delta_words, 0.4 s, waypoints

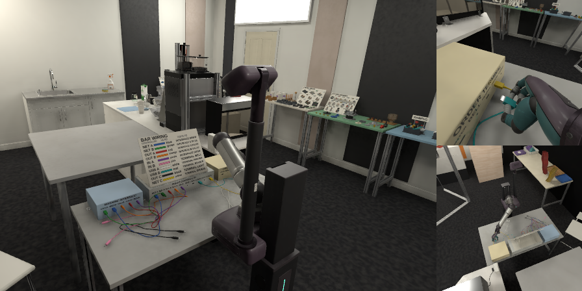R 172 846 1765, -34 88 34, 77 5 64, 4, tips 19 32 107, 18 57 109, 6 45 63, -10 43 56, -22 42 50. Base. Camera 901, 1 34 94, 100 -4 0

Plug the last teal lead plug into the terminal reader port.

R left 10 down 18 away 13 tipnear 5 tipright 4 close 4t500505497i502491495m500500501r500500500l501499501 B500500500
